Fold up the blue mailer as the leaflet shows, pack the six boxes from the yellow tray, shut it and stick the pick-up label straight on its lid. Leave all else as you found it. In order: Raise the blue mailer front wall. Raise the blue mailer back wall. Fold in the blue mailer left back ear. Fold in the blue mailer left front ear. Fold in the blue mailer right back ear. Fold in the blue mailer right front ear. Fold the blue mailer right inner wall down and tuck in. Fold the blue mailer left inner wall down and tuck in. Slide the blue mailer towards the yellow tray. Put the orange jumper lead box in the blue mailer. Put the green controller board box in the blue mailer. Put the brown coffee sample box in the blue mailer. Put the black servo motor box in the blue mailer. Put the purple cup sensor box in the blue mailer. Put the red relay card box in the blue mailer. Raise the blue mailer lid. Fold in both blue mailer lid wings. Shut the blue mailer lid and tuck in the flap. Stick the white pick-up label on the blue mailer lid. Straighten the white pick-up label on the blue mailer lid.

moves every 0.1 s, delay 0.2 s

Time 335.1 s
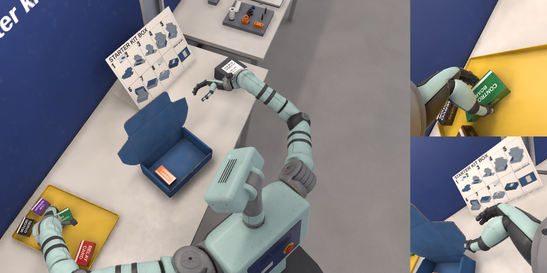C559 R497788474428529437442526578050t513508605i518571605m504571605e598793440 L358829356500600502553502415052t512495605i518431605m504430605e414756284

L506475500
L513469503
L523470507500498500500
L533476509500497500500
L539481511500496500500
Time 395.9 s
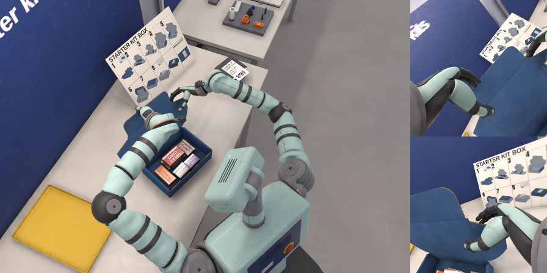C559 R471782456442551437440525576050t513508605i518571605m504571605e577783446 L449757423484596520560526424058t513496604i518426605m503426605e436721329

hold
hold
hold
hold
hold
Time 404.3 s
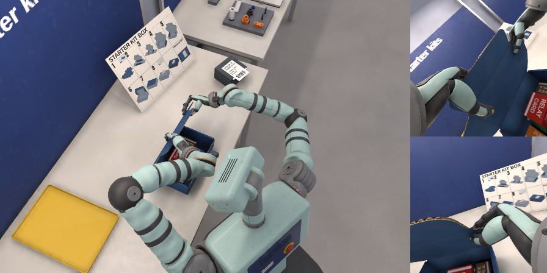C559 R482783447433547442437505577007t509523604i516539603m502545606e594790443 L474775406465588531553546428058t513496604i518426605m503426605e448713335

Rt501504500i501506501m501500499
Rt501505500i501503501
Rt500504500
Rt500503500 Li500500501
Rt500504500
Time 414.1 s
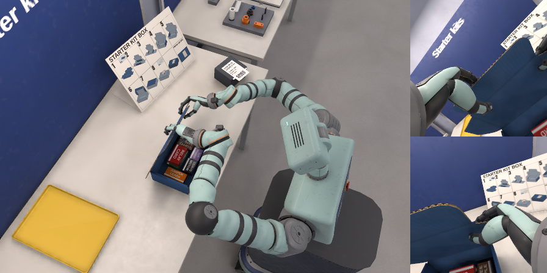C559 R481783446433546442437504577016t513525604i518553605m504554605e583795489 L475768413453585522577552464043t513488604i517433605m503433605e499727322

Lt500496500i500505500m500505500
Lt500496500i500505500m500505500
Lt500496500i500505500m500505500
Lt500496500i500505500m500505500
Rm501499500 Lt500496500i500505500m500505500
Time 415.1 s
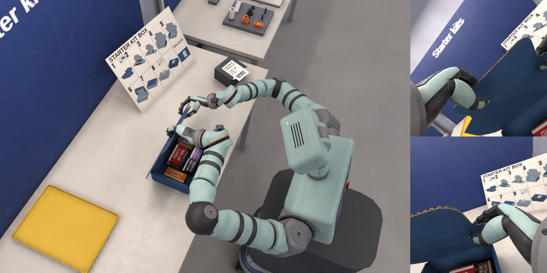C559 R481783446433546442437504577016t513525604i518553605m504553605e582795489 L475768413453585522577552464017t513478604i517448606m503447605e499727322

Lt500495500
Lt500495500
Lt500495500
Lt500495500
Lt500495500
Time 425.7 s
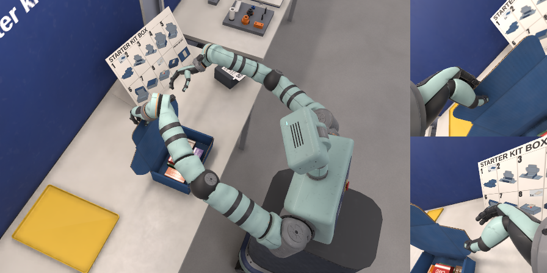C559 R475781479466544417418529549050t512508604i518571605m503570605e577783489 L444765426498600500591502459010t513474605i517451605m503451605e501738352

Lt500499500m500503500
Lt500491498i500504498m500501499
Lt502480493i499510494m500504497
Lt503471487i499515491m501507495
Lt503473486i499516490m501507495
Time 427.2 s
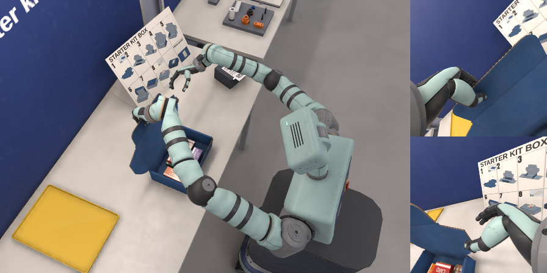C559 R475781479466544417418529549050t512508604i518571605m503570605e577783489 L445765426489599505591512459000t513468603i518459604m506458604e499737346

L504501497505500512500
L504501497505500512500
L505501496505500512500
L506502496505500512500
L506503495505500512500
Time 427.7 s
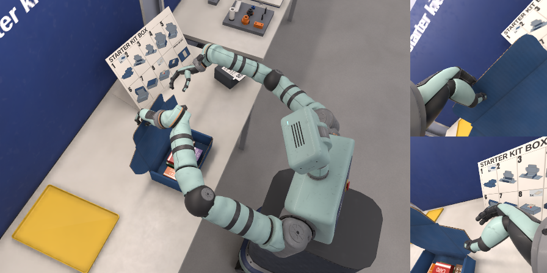C559 R475781479466544417418529549050t512508604i518571605m503570605e577783489 L446765425467593515585536462000t513468603i518458604m501457604e497733337

L507504495505500511500
L506505495504500509500
L505506496503500508500
L504508496503500507500t504476488i498520489
L504509496502500505500
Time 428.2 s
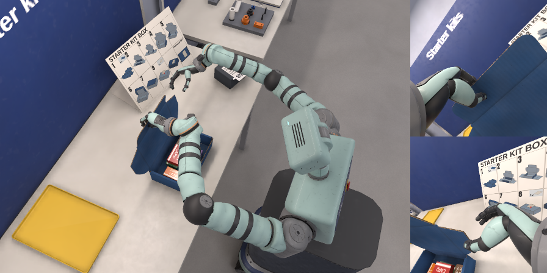C559 R475781479466544417418529549050t512508604i518571605m503570605e577783489 L449766424449583523575556465000t513467603i518458604m501457604e496733331

L503509497501500504500
L500508498501500502500t504476487i498519490m503509495e499503503
hold
L498507499500499500500
hold
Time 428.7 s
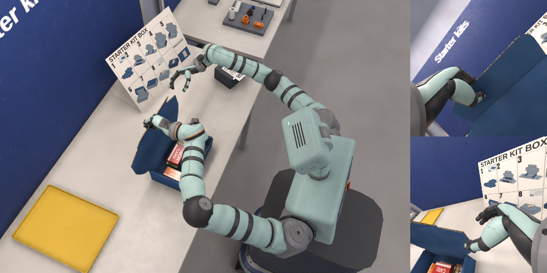C559 R475781479466544417418529549050t512508604i518571605m503570605e577783489 L451766423442577526570563467000t513465602i518456605m501456605e495734329

hold
L498505500499500499500
L497504501
L495504502499500497500
L493503503498500496500
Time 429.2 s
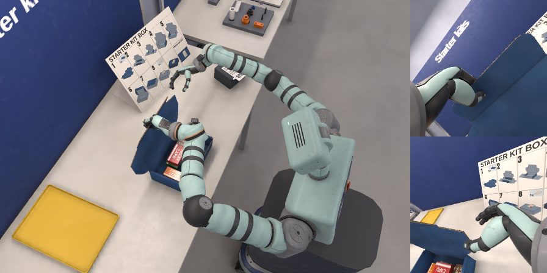C559 R475781479466544417418529549050t512508604i518571605m503570605e577783489 L451766423442577526570564468000t513465602i518456605m504455605e496734330

L493504503498500495500
L493504503498500494500
L493504503497500495500
L493504503498501496500
L496507501500501501500
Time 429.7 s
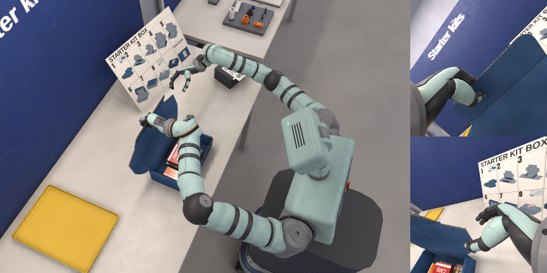C559 R475781479466544417418529549050t512508604i518571605m503570605e577783489 L448767424449583523575556466000t513465602i518456605m504455605e496734332

L500511500503500506500
L501513499504499509500t504478488i498521489m501511494
L501515499504500510500
L501515499504500510500
L501514499503500508500e496511503
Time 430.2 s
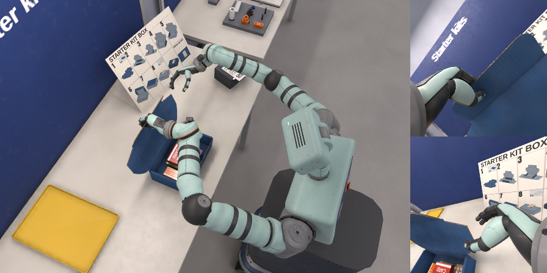C559 R475781479466544417418529549050t512508604i518571605m503570605e577783489 L447768425443578526571562468000t513464602i518455605m505454605e495736332

L501511500502500506500
L502508500501500504500
L502505499
L501504499500500500500t503477488i498520489m496510495
hold
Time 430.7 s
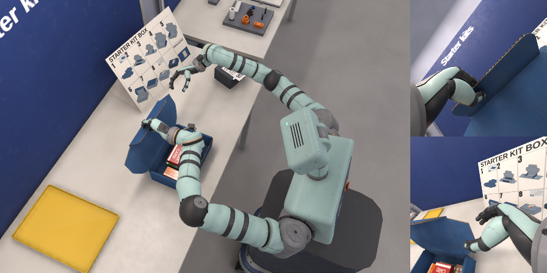C559 R475781479466544417418529549050t512508604i518571605m503570605e577783489 L447772425432567531560574472000t514465602i517455605m508455605e493740332

hold
L499505499500500501500
L500507499501500504500
L501509499503500506500
L501511499504500508500t503476486m502511494
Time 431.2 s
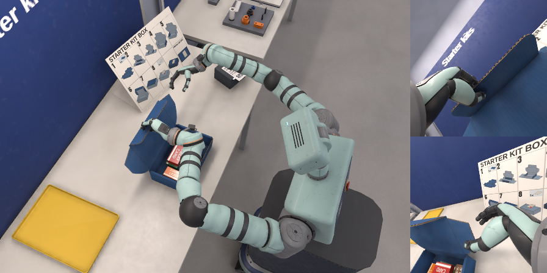C559 R475781479466544417418529549050t512508604i518571605m503570605e577783489 L447772425431565532558576472000t513465602i518456605m502455605e493741332

L501512499504499509500
L502511499504499510500e497516507
L502511498504500510500
L503512498504500510500
L502512498504499511500i498519490m504512494
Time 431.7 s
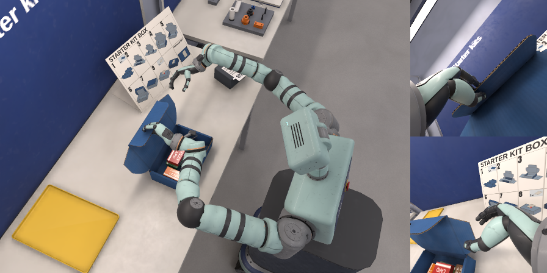C559 R475781479466544417418529549050t512508604i518571605m503570605e577783489 L448776425420549536544587479000t513466603i518456605m501455605e491748333

L501512499505499511500
L502512499505500510500
L503510499504500509500t503474486m504514492e498526504
L502509499503500506500
L502508499502500504500e499519501
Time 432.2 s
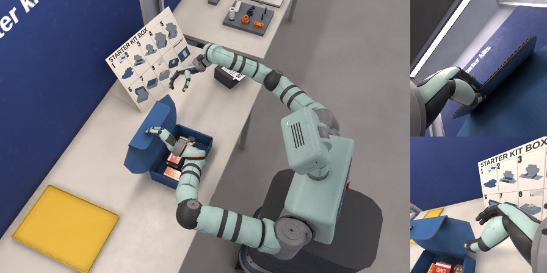C559 R475781479466544417418529549050t512508604i518571605m503570605e577783489 L449779424412527540524596488000t512466603i517456605m500454605e489758335

Lm502513493
hold
Lt502475486m501512494
Lm497509496
Lm496508497
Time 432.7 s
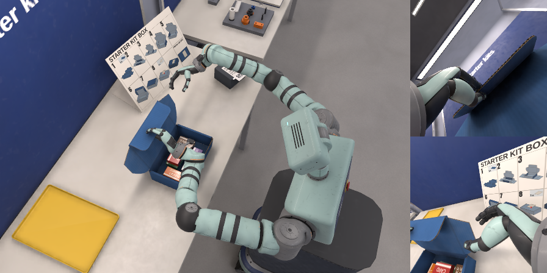C559 R475781479466544417418529549050t512508604i518571605m503570605e577783489 L449780424411519541517598491000t513466603i517455605m507454606e489765335

L500501500497500494500
L499498499496499490500m499512494
L499494499494499487500m501513493
L499491499492499484500m501514492
L500489498492499483500e502474494
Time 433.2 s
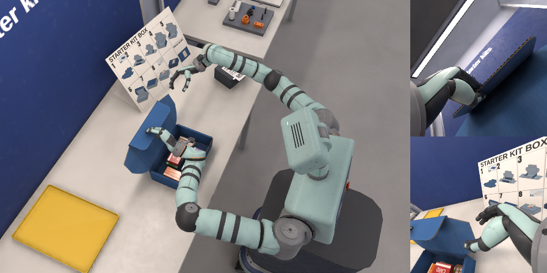C559 R475781479466544417418529549050t512508604i518571605m503570605e577783489 L449780424413528540526596488000t511465603i517455605m502453606e489763334

L501487498492500482500m497508497
L503486498492500482500t503474485m496506497
R500498498 L505484496493500483500
R500500495 L508486495495500488500i499519490m499509495
R499502491501501501500 L509489494496500493500m500511494e504486498
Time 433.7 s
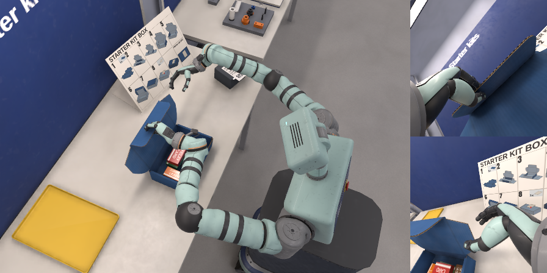C559 R475781479466544417418529549050t512508604i518571605m503570605e577784489 L450774424426559533553581475000t512466603i517456605m504455606e490750330

R496504487 L507494495498500496500
R495505484501501502500 L505496496499499498500
R495506483502502502500
R495505484501502502500
R496503487
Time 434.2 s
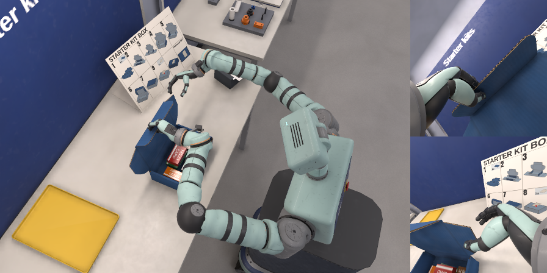C559 R473783473464544418418526550050t512508604i518571605m503570605e577786489 L454770422433568530561574472000t512465602i517456605m504455605e491743328

R498502491501500501500
hold
hold
hold
Lt501486494i499510496m500505498
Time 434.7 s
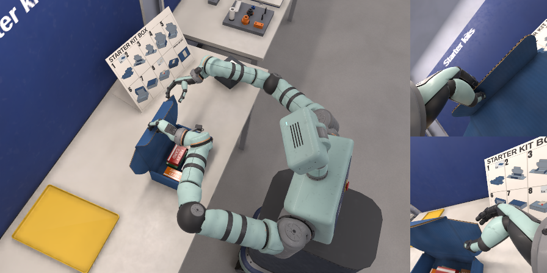C559 R471785469462545419418524552050t512508604i518571605m503570605e576788488 L454770422433568530561574472000t512465602i517456605m504455605e491743328

Lt500501500i500501500m500501500
Li500499500m500499500
Lt500501500i501499500m500498500
Lt500501499i500498499m500498499
Lt500502500i500497500m500497500
Lt500510501i500489500m500491500
Lt501516502i500484500m500486500
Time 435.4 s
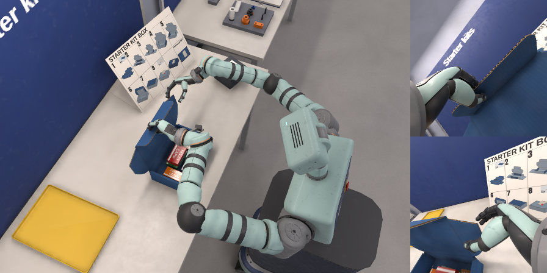C559 R471785469462545419418524552050t512508604i518571605m503570605e576788488 L454770422433568530561574471002t512468603i517453605m504453606e491743328

Lt501520502i500482500m499484500
Lt501517501i500484500m499485500
Lm499489500
hold
hold
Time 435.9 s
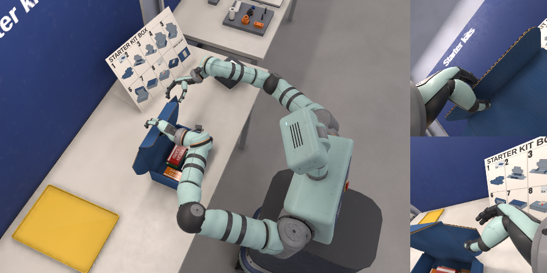C559 R471785469462545419418524552050t512508604i518571605m503570605e576788488 L454770422433568530561574471040t513487605i517434605m504436605e491743328

hold
hold
hold
L504496497
L510492494
L516486489
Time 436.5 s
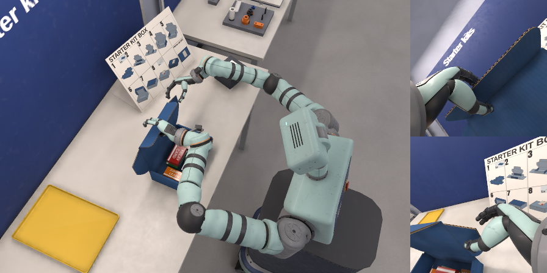C559 R471785469462545419418524552050t512508604i518571605m503570605e576788488 L454770422433568530562573471050t513492605i517429605m503429605e491743328

L521481486
L521482482502501497500e504487484
L516485478504502493500
L509489475506502490500
L502497475507502486500
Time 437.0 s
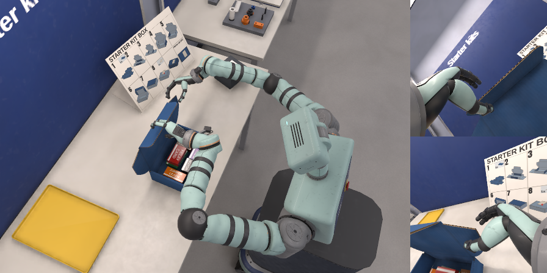C559 R471785469462545419418524552050t512508604i518571605m503570605e577787488 L463762415435569532563572472050t513492605i517429605m503429605e493738322

L497499475508502485500
L496500475509503485500
L497500476509503485500
L497500476509503485500
L496502476508503486500
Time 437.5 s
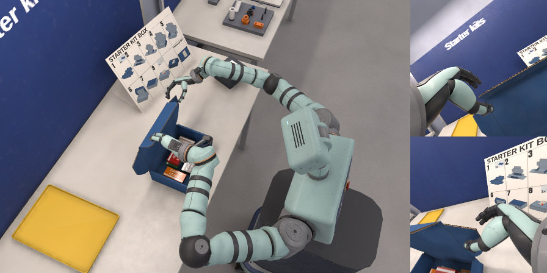C559 R471785469462545419418524552050t512508604i518571605m503570605e577787488 L463762402457578546579557478050t513492605i517429605m503429605e494738303

L495503475508502486500
L493504477509502485500
L489507481509503485500
L484509483508503486500
L481511483508503486500
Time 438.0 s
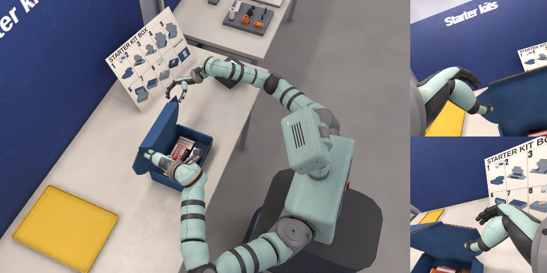C559 R471785469462545419418524552050t512508604i518571605m503570605e577787488 L460764390482578560592536482050t513492605i517429605m503429605e499741286

L481512483509503485500
R501498499 L481511484509503485500
L480512484508503486500
L480514484508503486500
L479514488509502486500
